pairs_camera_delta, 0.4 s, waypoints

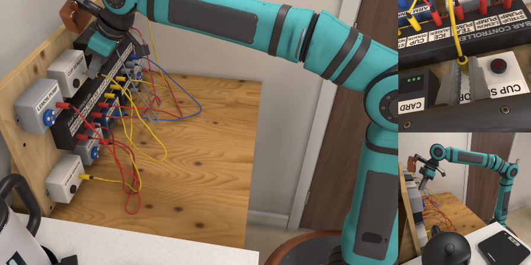R -252 -148 887, -48 61 63, -18 63 -75, 12. Camera 738, -1 -76 -65

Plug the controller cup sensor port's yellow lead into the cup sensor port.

position x=-4 y=+0 z=+1 rotation rx=+0.2 ry=+0.1 rz=-0.2 grip=-12
